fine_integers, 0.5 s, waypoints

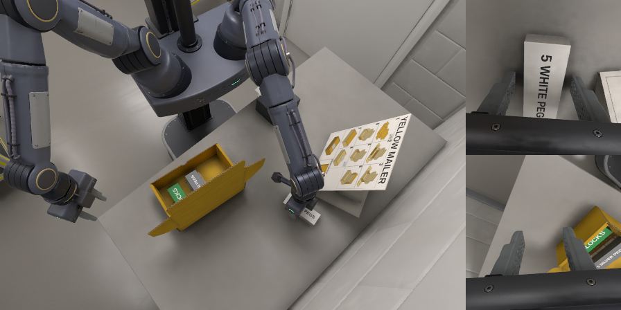R 357 -506 206, 14 9 -99, -64 77 -2, 44. L 641 -1 22, 13 5 -99, -31 95 0, 64. Base. Camera 699 -299 964, -32 21 -92, 55 83 0
35727,-50562,20619,-10150,28024,509,4450,64108,-75,2195,-4761,29651,375,6414,0,0,0

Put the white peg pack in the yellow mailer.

35724,-50559,20618,-10150,28022,508,4450,64104,-26,2120,-4770,29657,273,4914,-1,7,-1
